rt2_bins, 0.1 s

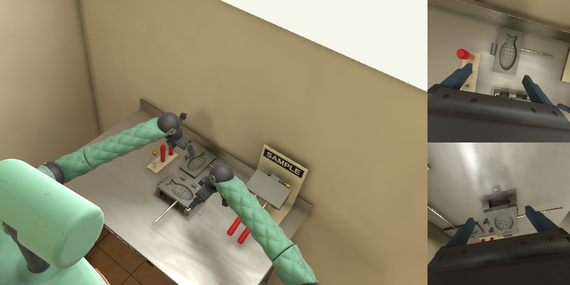R 707 50 110, 1 35 -94, -100 2 0, 110. L 836 257 143, 37 -5 -93, -5 -100 4, 110. Camera -50 -414 1348, 60 35 -72, 59 -80 10

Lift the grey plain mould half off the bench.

0 128 128 128 128 128 128 0 135 120 112 130 135 130 0
